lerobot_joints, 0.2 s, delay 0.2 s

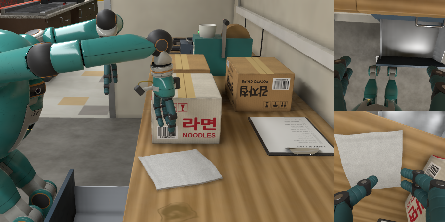R joints 121 70 -85 55 -78 91 83, 651 -393 975, 10 1 -99, -33 94 -3, 39, tips 0 -29 146, 12 27 146, -12 27 146. L joints 126 34 -66 93 -77 101 -1, 436 -51 993, 0 0 -100, 0 -100 0, 126, tips 0 75 145, 12 -74 147, -12 -74 147. Torso joints 386. Camera 650 -1397 1387, 0 94 -35, 100 0 0
{"right_j1.pos": 120.6, "right_j2.pos": 69.8, "right_j3.pos": -85.2, "right_j4.pos": 55.1, "right_j5.pos": -77.9, "right_j6.pos": 90.7, "right_j7.pos": 82.7, "right_grip.pos": 31, "right_thumb_x.pos": 0.0, "right_thumb_y.pos": -29.0, "right_thumb_z.pos": 145.6, "right_index_x.pos": 11.5, "right_index_y.pos": 27.4, "right_index_z.pos": 146.2, "right_middle_x.pos": -11.5, "right_middle_y.pos": 27.4, "right_middle_z.pos": 146.2, "left_j1.pos": 125.6, "left_j2.pos": 33.8, "left_j3.pos": -65.8, "left_j4.pos": 92.6, "left_j5.pos": -77.1, "left_j6.pos": 100.7, "left_j7.pos": -1.3, "left_grip.pos": 100, "left_thumb_x.pos": 0.0, "left_thumb_y.pos": 75.1, "left_thumb_z.pos": 145.4, "left_index_x.pos": 11.5, "left_index_y.pos": -74.1, "left_index_z.pos": 146.5, "left_middle_x.pos": -11.5, "left_middle_y.pos": -74.1, "left_middle_z.pos": 146.5, "t1.pos": 386.0}

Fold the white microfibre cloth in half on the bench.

{"right_j1.pos": 117.6, "right_j2.pos": 66.1, "right_j3.pos": -86.3, "right_j4.pos": 54.4, "right_j5.pos": -78.6, "right_j6.pos": 89.3, "right_j7.pos": 85.6, "right_grip.pos": 32, "right_thumb_x.pos": 0.0, "right_thumb_y.pos": -29.5, "right_thumb_z.pos": 145.1, "right_index_x.pos": 11.5, "right_index_y.pos": 28.3, "right_index_z.pos": 146.1, "right_middle_x.pos": -11.5, "right_middle_y.pos": 28.3, "right_middle_z.pos": 146.1, "left_j1.pos": 125.6, "left_j2.pos": 33.7, "left_j3.pos": -65.8, "left_j4.pos": 92.6, "left_j5.pos": -77.1, "left_j6.pos": 100.7, "left_j7.pos": -1.3, "left_grip.pos": 100, "left_thumb_x.pos": 0.0, "left_thumb_y.pos": 75.1, "left_thumb_z.pos": 145.4, "left_index_x.pos": 11.5, "left_index_y.pos": -74.1, "left_index_z.pos": 146.5, "left_middle_x.pos": -11.5, "left_middle_y.pos": -74.1, "left_middle_z.pos": 146.5, "t1.pos": 386.0}
